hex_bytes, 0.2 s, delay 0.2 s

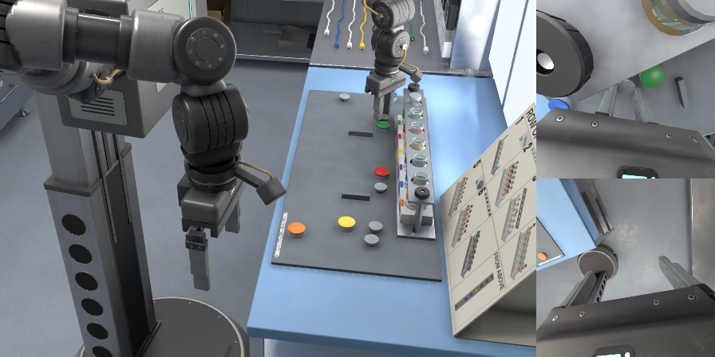R -69 596 672, 0 100 0, -28 0 -96, 110. L 308 883 1557, 0 100 0, -75 0 -67, 29. Base. Camera 915, 0 58 82, 100 0 0

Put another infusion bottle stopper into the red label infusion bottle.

8008008008008008000007FF802755800800800D23800800800
